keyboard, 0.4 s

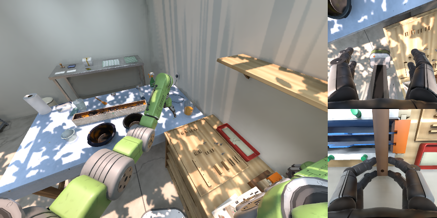R 703 671 166, 0 100 0, -41 0 91, 20, tips 18 -18 146, 18 18 146, -18 18 146, -18 -18 146. L 0 540 519, 0 100 0, 100 0 6, 126, tips 18 74 147, 18 -74 147, -18 -74 147, -18 74 147. Base. Camera 833, 0 69 73, 100 0 0

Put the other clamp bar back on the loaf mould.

R> a2 f3 s1 x15
